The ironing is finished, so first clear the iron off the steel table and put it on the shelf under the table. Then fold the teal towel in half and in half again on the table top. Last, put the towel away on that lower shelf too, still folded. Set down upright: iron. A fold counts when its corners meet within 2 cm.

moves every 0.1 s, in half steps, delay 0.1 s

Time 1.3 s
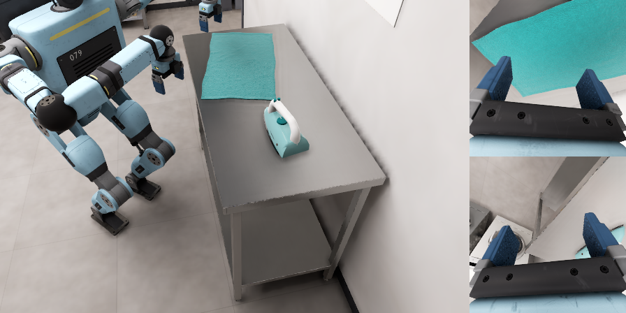C547 R441688508500600500554500584094e377656432 L473692626500600500554500584094e436669716

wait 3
L502500499
L504502498498500501500
L504502498497502499500
L504502498497502499500
L505502497496502500500e499510498
L506502495496504500500e500514500
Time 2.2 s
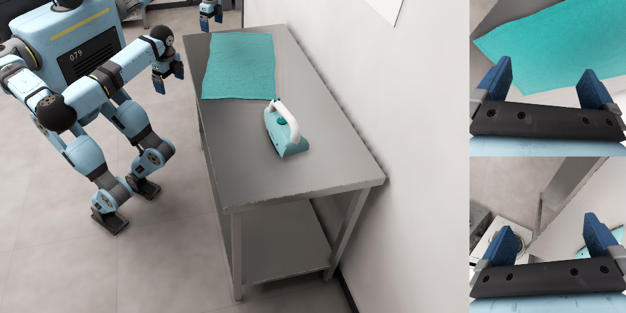C547 R441688508500600500554500584094e377656432 L474692625500600499555501584094e436669716

L506504495496504500500e503512496
L506504495496502500500e500512500
L508504494494504501500e500512500
L509504491493506499500e503514496
L510506489493504499500e505514496
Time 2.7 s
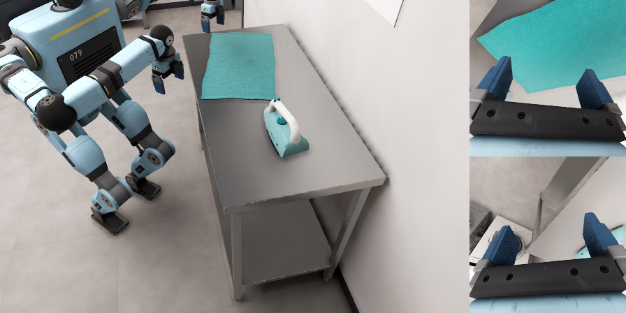C547 R441688508500600500554500584094e377656432 L476693624500600493558505581094e436672715

L512504488493504499500e504512498
L511504486493506499500e506514495
L510504484493508499500e508516494
L510504484493508499500e509516491
L509504482493508499500e508516494
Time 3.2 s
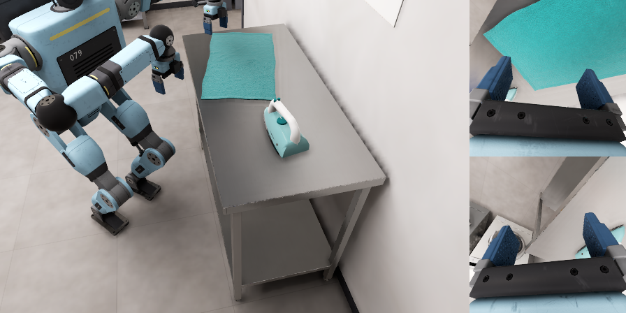C547 R441688508500600500554500584094e377656432 L479695620500599487563510577094e438676714

L510504480490508498500e510514489
L512504479492508497500e511514490
L511502477492510497500e513510490
L510500475492510497500e516510486
L510500475494508496500e516514486
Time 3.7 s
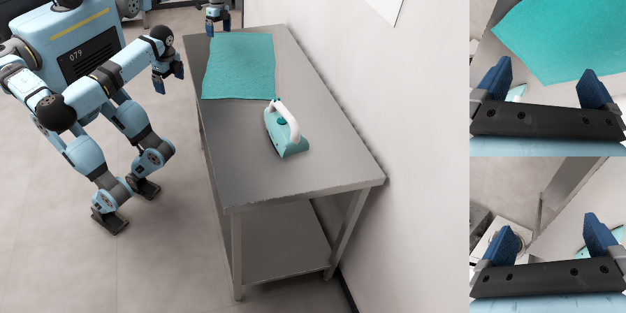C547 R441688508500600500554500584094e377656432 L481696615501598480568514572094e441679711

L511500477494508496500e516512483
L511500477494510496500e516508486
L509500476495510498500e517502485
L509498476495508498500e515502489
L508496479496508495500e513500490
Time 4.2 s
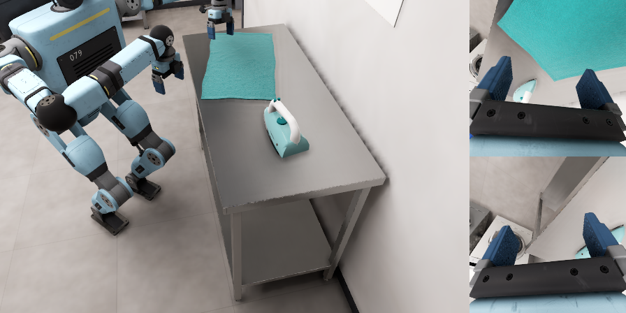C547 R441688508500600500554500584094e377656432 L485696608501597474576516563094e446681707

L508496479496508495500e513498490
L507496481496506497500e513498490
L506498484496506497500e512498488
L506498484498506496500e511498490
L505496487498506496500e508496494
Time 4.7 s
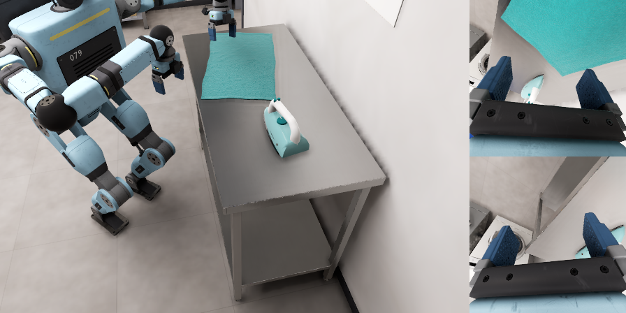C547 R441688508500600500554500584094e377656432 L487695602502595470580516557094e449681704

L503496488e508496494
L502498490499504498500e505498497
L504498494e504500498
L503500496e501498502
Le502498499
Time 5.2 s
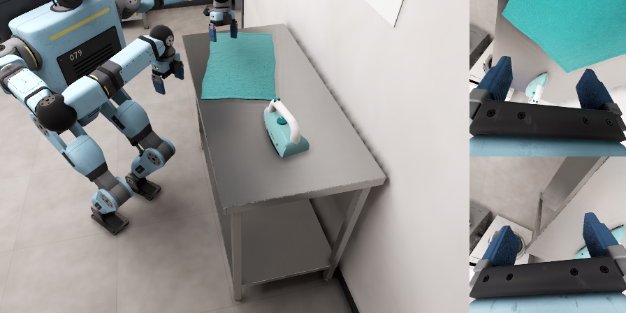C547 R441688508500600500554500584094e377656432 L488694599503595469583515554094e451681702

hold
hold
hold
R494498501 L513502476500502500500
R487496501 L527504450502504499500
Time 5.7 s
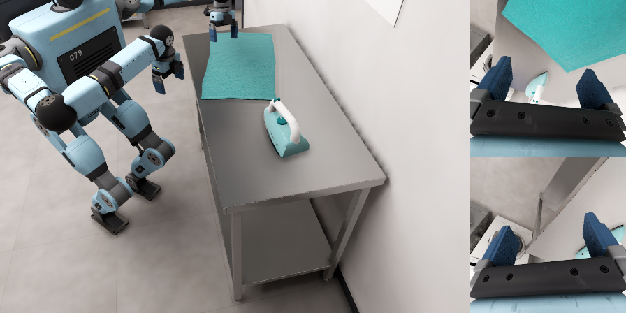C547 R441688508500600500554500584094e377656432 L488694598503595469583515554094e452681702

R487496500 L540506430504504498500
R487494500 L548508418504504498500
R486494502 L548508413504506498500
R486494502 L549506413505506496500
R486494502 L553506411505506496500
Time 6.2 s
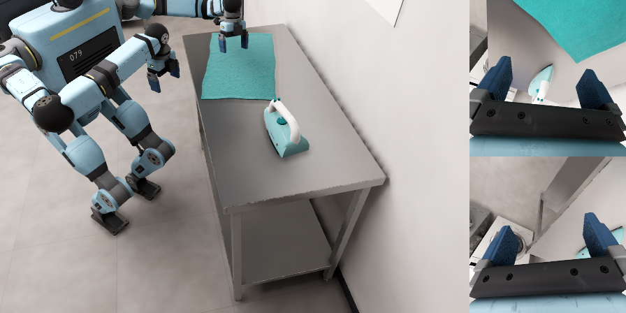C547 R438686509500600500554500584094e376655431 L498696580502596472585513550094e467696677

R486494502 L552508409505506497500e542496405
R485494501 L550508410503504496500e538478416
R485494501 L551506412503504496500e532482412
R484494503 L553508411503506496500e526490406
R486494502 L553508411503506496500
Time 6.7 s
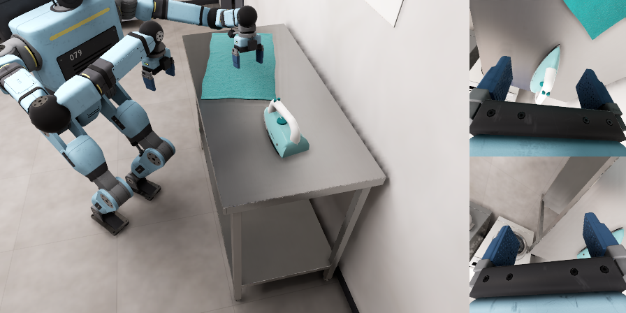C547 R433685509500600500554500584094e374654430 L513698555503597476588509546094e478695650

R485494501 L553508411505504496500
R486492502 L553508411505504496500
R486494502 L551508412503506496500
R487496501 L553508411503506496500
R492496502 L553508411503504496500
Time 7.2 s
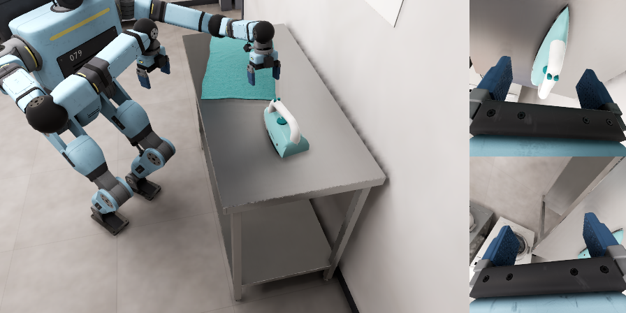C547 R429683510500600500554500584094e373654429 L529700527504598480591505541094e482690622

R492496502 L552508414503504496500
R492498502 L550508419505504496500
R491498500 L545506426503504496500
R491496500 L537504438501504497500
R492496502 L530504455501502497500
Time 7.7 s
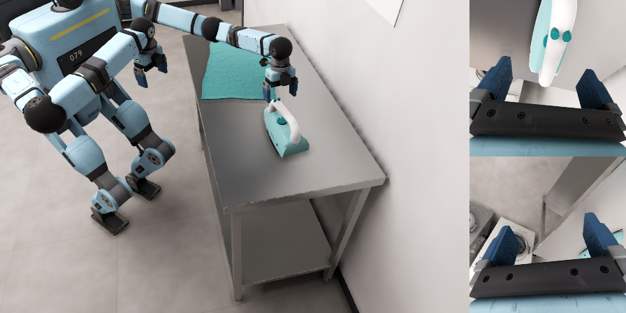C547 R427682510500600500554500584094e372653428 L542702504505599484593502536094e478678590

L516504477
L506502495501500497500
hold
R500500500
hold
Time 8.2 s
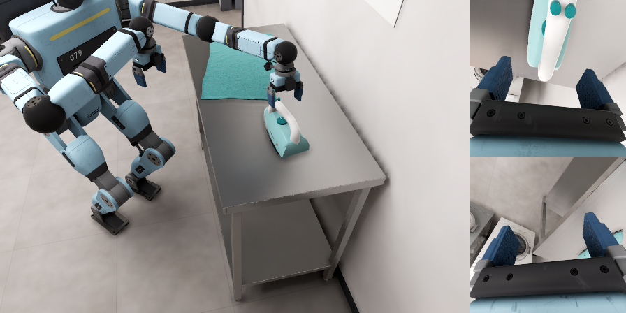C547 R426681510500600500554500584094e372653428 L545702500506599485593500535094e474672579

hold
L502518499
L502536499500500500495
L502548499
L504554498498500501492
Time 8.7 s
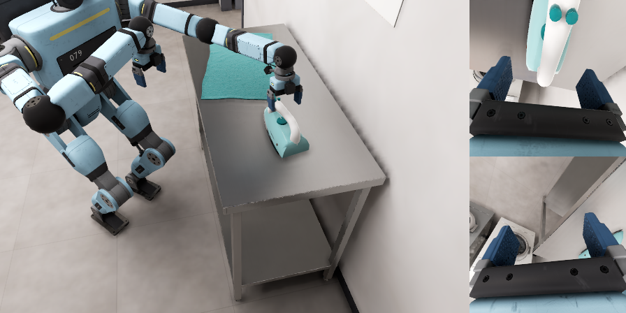C547 R426681510500600500554500584094e372653428 L545707500506599485593500536089e473673579

L502554499
L502548499
L502540499
L502528499
L500516500
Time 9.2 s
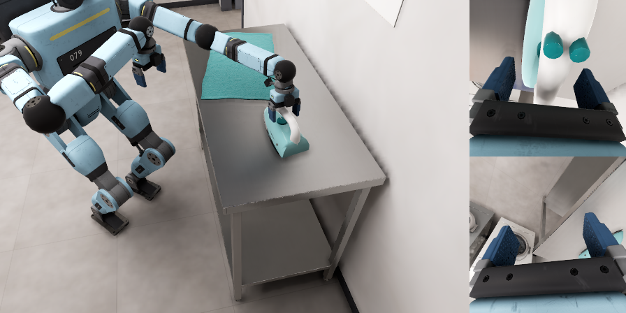C547 R426681510500600500554500584094e372653428 L546720499505599484593501536086e472679578

hold
hold
hold
L500500500500498500460
L500500500500498500460
L500500500500500500460
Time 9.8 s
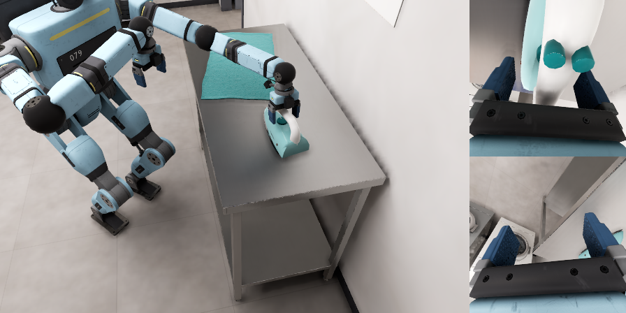C547 R426681510500600500554500584094e372653428 L545722499506599484593501536086e472680577

L500500500502500499460
L500500500500500500460
L500500500500500500460
L500500500500500500460
hold
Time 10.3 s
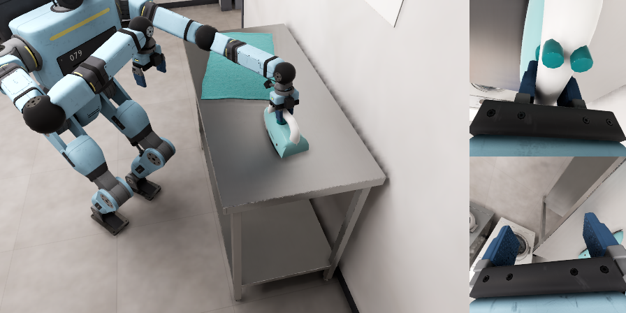C547 R426681510500600500554500584094e372653428 L546722499506599484593500536029e472680577

L500492500
L500480500
L500464500
L497444499
L496438500
L496438500
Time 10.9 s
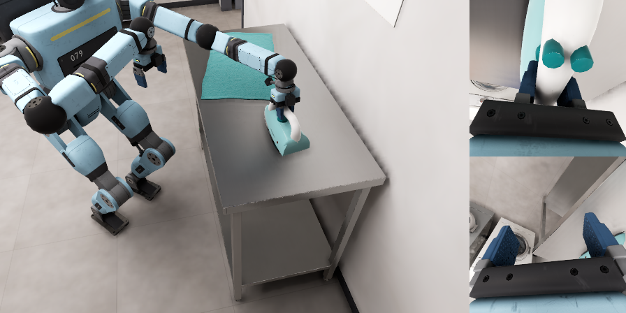C547 R426682510500600500554500584094e372653428 L546717499505599484593501536029e472678578

L498456501
L498476501
hold
hold
hold
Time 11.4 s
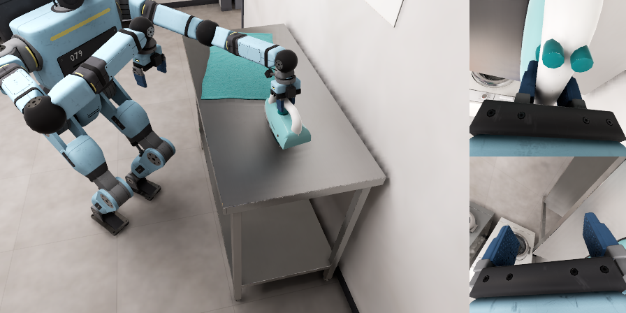C547 R426682510500600500554500584094e372653428 L546709499506599484593501536029e473675578

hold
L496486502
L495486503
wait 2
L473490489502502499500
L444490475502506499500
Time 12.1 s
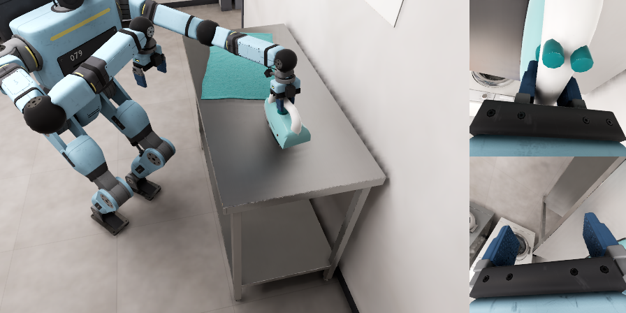C547 R426682510500600500554500584094e372653428 L545709499506599484593500536029e473675578

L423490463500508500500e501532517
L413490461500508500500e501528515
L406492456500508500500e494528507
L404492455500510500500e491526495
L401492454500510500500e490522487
